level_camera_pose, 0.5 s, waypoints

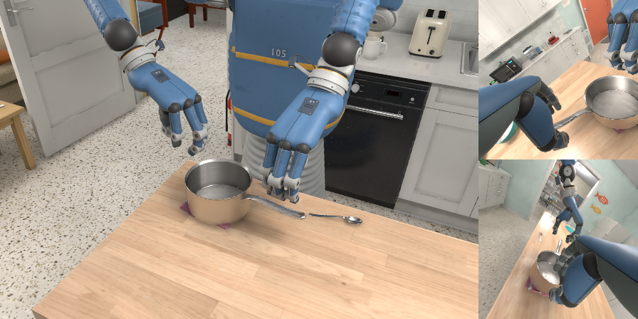R -140 572 916, 11 99 -11, 77 -15 -62, 49, tips 26 37 198, 42 112 200, 11 113 199, -18 65 106. L 115 574 757, -2 100 -4, 59 5 80, 68, tips 27 -28 198, 37 -122 200, 7 -122 199, -22 -123 194. Camera 737, 0 57 82, 100 -1 0
R465643479511599489577485438049t500500500i500500500m500500500r500500500 L529643439498600496559505580068t500500500i500500500m500500500r500500500

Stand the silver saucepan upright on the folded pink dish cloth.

R446629502511597480549477416050m500500499 L559627446484598486572521566068m500501501
